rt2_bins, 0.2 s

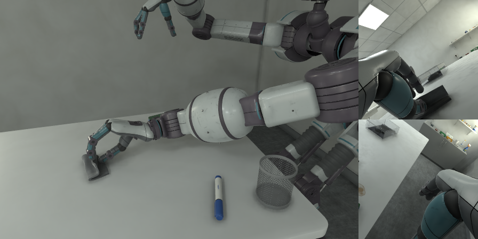R 770 -183 1207, 0 0 -100, 100 0 0, 119, tips 21 -13 152, 30 130 154, 6 130 155. L 1025 229 920, 75 16 -64, -63 -14 -77, 16, tips 21 -40 153, 30 -77 155, 6 -76 155. Camera 903 860 1317, -18 -88 -44, -97 22 -4

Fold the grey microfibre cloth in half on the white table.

0 128 128 128 128 128 128 0 128 128 128 128 128 128 128 128 128 123 126 132 128 128 128 179 128 130 128 128 127 128 128 125 128
